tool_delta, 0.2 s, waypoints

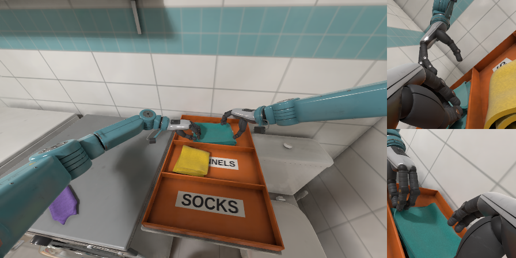R 153 356 420, -28 95 14, -48 -26 84, 64, tips 15 7 124, 21 87 125, 4 87 125. L 4 421 433, 57 82 2, -82 57 -3, 1, tips 19 -49 121, 21 -66 126, 4 -65 126. Base. Head 9 40. Camera 465, 0 65 76, 100 0 0

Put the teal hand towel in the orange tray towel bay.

R500500500500500500499t500500500i500500500m500500500 L500500499500500500501t498511501i500502500m500500500 E500500
